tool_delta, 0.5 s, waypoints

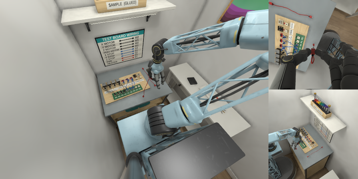R 154 591 499, -1 100 3, 62 3 -78, 10, tips 0 -19 176, 30 94 176, 0 14 178, -30 106 172. Base. Camera 901, 0 84 54, 100 0 0

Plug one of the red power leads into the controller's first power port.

R500500500500500500490t500506498i500500500m500487494r500502499 B500500500
